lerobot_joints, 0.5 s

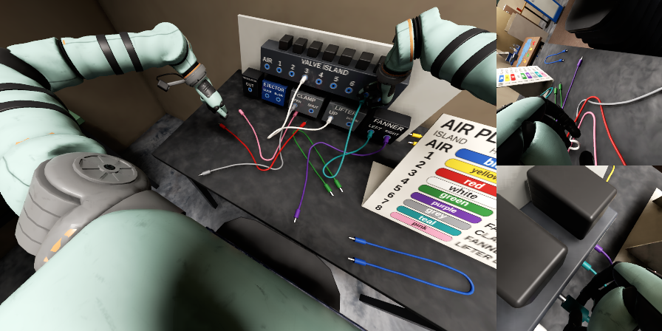R joints 100 25 -90 49 -111 92 -65, 641 -40 170, 22 55 -80, -1 -82 -57, 1, tips 15 31 89, 15 50 92, 6 38 52. L joints 42 96 -41 112 146 -74 -64, 393 334 162, 21 5 -98, 17 98 8, 11, tips 14 -23 90, 14 -56 91, 5 -36 62. Torso joints 280. Base. Head 30 56. Camera 98 37 541, 41 28 -87, 50 -87 -4
{"right_j1.pos": 100.2, "right_j2.pos": 24.8, "right_j3.pos": -89.9, "right_j4.pos": 48.7, "right_j5.pos": -110.6, "right_j6.pos": 92.4, "right_j7.pos": -65.3, "right_grip.pos": 1, "right_thumb_x.pos": 14.7, "right_thumb_y.pos": 30.7, "right_thumb_z.pos": 89.1, "right_index_x.pos": 15.3, "right_index_y.pos": 49.9, "right_index_z.pos": 91.6, "right_middle_x.pos": 5.5, "right_middle_y.pos": 37.8, "right_middle_z.pos": 52.4, "left_j1.pos": 41.5, "left_j2.pos": 95.8, "left_j3.pos": -41.3, "left_j4.pos": 111.8, "left_j5.pos": 146.0, "left_j6.pos": -74.3, "left_j7.pos": -63.9, "left_grip.pos": 13, "left_thumb_x.pos": 14.2, "left_thumb_y.pos": -23.1, "left_thumb_z.pos": 90.5, "left_index_x.pos": 14.3, "left_index_y.pos": -56.3, "left_index_z.pos": 91.4, "left_middle_x.pos": 5.4, "left_middle_y.pos": -36.3, "left_middle_z.pos": 62.1, "t1.pos": 280.1, "forward.pos": 0.0, "left.pos": 0.0, "turn_left.pos": 0.0, "pan.pos": 29.9, "tilt.pos": 56.0}

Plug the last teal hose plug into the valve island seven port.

{"right_j1.pos": 100.2, "right_j2.pos": 23.2, "right_j3.pos": -90.0, "right_j4.pos": 44.9, "right_j5.pos": -110.1, "right_j6.pos": 92.8, "right_j7.pos": -67.7, "right_grip.pos": 0, "right_thumb_x.pos": 17.4, "right_thumb_y.pos": 44.7, "right_thumb_z.pos": 81.6, "right_index_x.pos": 18.5, "right_index_y.pos": 34.1, "right_index_z.pos": 81.6, "right_middle_x.pos": 5.5, "right_middle_y.pos": 37.8, "right_middle_z.pos": 52.3, "left_j1.pos": 41.7, "left_j2.pos": 95.5, "left_j3.pos": -41.4, "left_j4.pos": 111.5, "left_j5.pos": 145.9, "left_j6.pos": -74.6, "left_j7.pos": -63.8, "left_grip.pos": 13, "left_thumb_x.pos": 14.3, "left_thumb_y.pos": -23.5, "left_thumb_z.pos": 90.5, "left_index_x.pos": 14.5, "left_index_y.pos": -56.8, "left_index_z.pos": 91.3, "left_middle_x.pos": 5.5, "left_middle_y.pos": -36.4, "left_middle_z.pos": 62.0, "t1.pos": 280.1, "forward.pos": 0.0, "left.pos": 0.1, "turn_left.pos": 0.0, "pan.pos": 29.9, "tilt.pos": 56.0}
